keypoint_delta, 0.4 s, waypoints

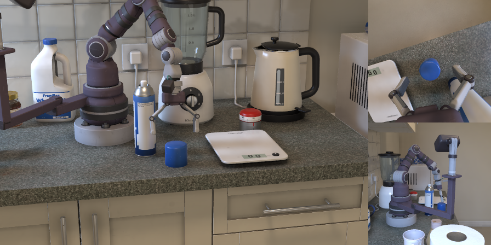R -25 491 1396, 4 97 -24, -99 0 -15, 92. Camera 571, 0 31 95, 100 1 0

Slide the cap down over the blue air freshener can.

R502529501487501499513501503
